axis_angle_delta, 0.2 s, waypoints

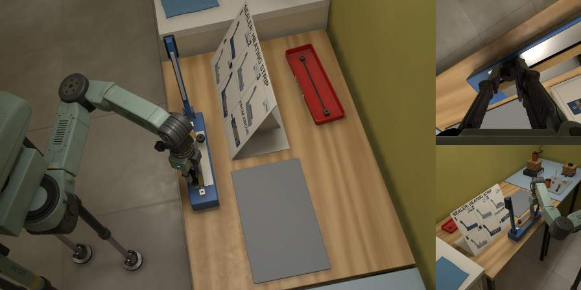R 525 239 90, -1 0 -100, 14 99 0, 24. Base. Camera 884 -335 1351, -20 46 -86, 97 21 -12

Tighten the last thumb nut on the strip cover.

position: 0.1 0.1 0.1; rotation: -0.05 0.03 -1.00 0.7; gripper: 0.0
base: 0.0 0.0 0.0
